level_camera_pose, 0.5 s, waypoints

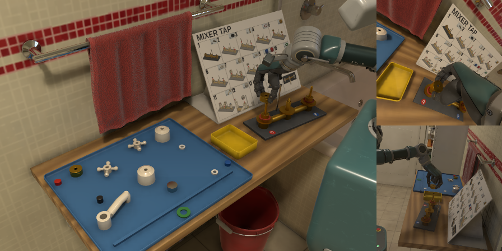R 236 558 959, 0 100 0, -48 0 88, 27, tips 15 24 124, 24 67 125, 6 67 125, -10 42 56, -22 42 51. Base. Camera 698, 0 57 82, 100 -1 0
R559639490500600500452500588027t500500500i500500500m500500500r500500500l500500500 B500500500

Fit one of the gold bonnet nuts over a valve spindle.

R562644495500600500441500581013t501512497i499494499m500494498l501500500
